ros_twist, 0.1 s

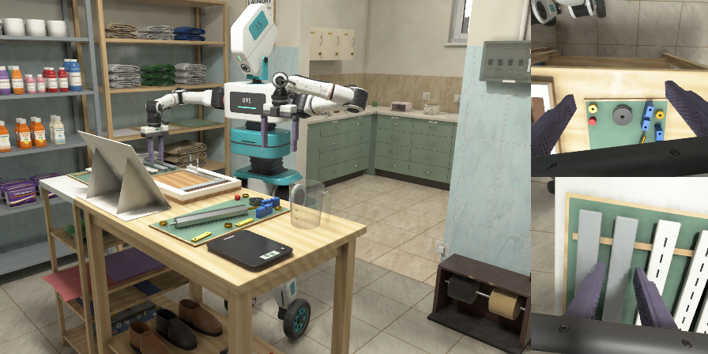R 305 -446 58, 0 0 -100, 98 -17 0, 41. L 316 288 215, 0 0 -100, 0 100 0, 128. Base. Camera 1796 1251 572, -79 -55 -26, -57 82 1

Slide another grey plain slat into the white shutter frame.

right_twist: {linear: {x: 0.002, y: -0.007, z: -0.095}, angular: {x: 0.00, y: 0.00, z: 0.00}}
right_gripper: {position: 0.041}
left_twist: {linear: {x: 0.000, y: 0.000, z: 0.000}, angular: {x: 0.00, y: 0.00, z: 0.00}}
left_gripper: {position: 0.128}
cmd_vel: {linear: {x: 0.000, y: 0.000}, angular: {z: 0.00}}
